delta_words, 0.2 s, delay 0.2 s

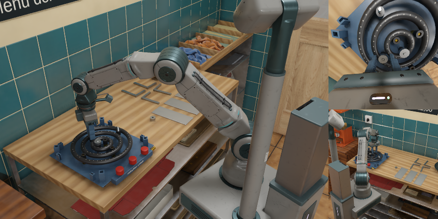R -291 770 1064, 0 100 -1, 42 -1 -91, 36. Base. Camera 845, 0 53 85, 100 0 0

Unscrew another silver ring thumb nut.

R down 1 cw 36 close 15 B500500500
